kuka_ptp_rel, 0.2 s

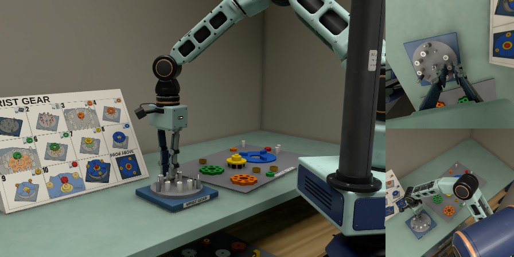R joints -33 43 28 93 -25 50 -57, 350 430 63, 0 0 -100, 78 63 0, 20. Torso joints 381. Base. Camera -691 492 386, 97 -12 -19, -12 -99 0

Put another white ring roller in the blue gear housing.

PTP_REL {A1 0.20, A2 -0.88, A3 0.49, A4 -0.58, A5 0.57, A6 1.44, A7 -0.39}
